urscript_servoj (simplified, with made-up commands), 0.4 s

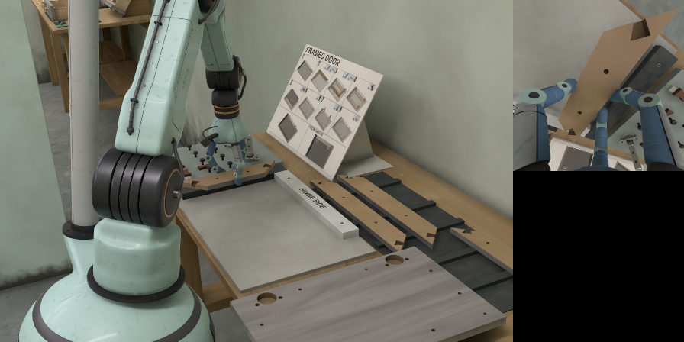R joints -53 28 106 -11 41 -29, 273 386 64, 0 0 -100, 0 100 0, 46, tips 0 -44 147, 16 17 143, -18 17 143. Torso joints 255. Base. Camera -208 -932 699, 35 84 -41, 91 -41 -5
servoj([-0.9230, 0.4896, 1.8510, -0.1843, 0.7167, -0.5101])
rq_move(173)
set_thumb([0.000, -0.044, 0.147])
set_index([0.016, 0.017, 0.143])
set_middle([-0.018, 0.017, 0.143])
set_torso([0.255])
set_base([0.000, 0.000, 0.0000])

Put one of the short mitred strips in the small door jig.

servoj([-0.9226, 0.5704, 1.8179, -0.1949, 0.6699, -0.4879])
rq_move(199)
set_thumb([0.000, -0.022, 0.142])
set_index([0.009, 0.005, 0.139])
set_middle([-0.013, 0.007, 0.140])
